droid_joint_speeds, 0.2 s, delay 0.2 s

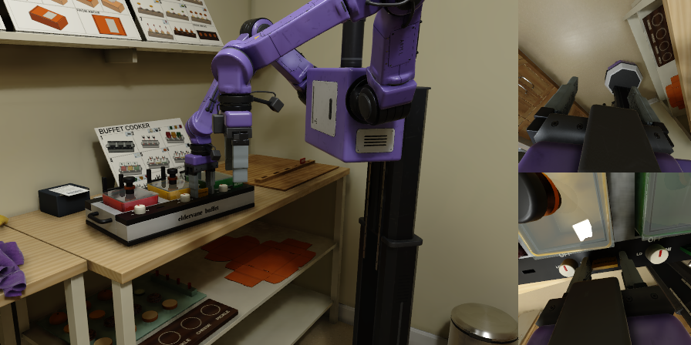R joints 135 -14 12 103 11 -36 81, 475 -117 95, 0 0 -100, -82 -57 0, 53. L joints 168 34 2 114 -21 -70 36, 441 341 271, 0 0 -100, 0 -100 0, 94. Torso joints 845. Base. Camera 575 1178 472, -21 -95 -24, -98 21 1

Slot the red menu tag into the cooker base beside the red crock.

[0.45, 0.30, -0.10, 0.21, 0.01, -0.33, -0.10, 0.44, -0.01, -0.01, 0.01, -0.01, 0.00, 0.00, 0.00, 0.00, 0.000, 0.000, 0.000, 0.00]
